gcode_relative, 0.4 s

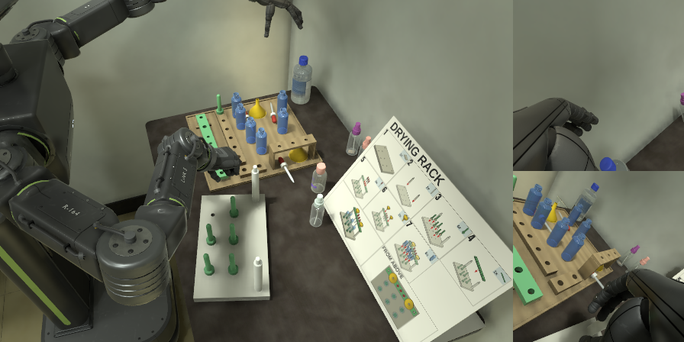R 458 -106 129, 4 5 -100, 91 41 6, 24, tips 13 21 105, 20 58 106, 5 58 105, -8 34 55, -18 33 50. L 712 259 281, 14 -28 -95, -98 8 -17, 81, tips 13 10 103, 18 -89 104, 3 -90 105, -11 -90 102, -24 -88 86. Base. Camera 383 -762 875, 15 65 -75, 97 -24 -1

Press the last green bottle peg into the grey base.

T1 G91 G1 X4.6 Y78.8 Z2.0 A-0.9 B0.4 C3.1 S24.2
T2 G91 G1 X0.3 Y0.4 Z-0.3
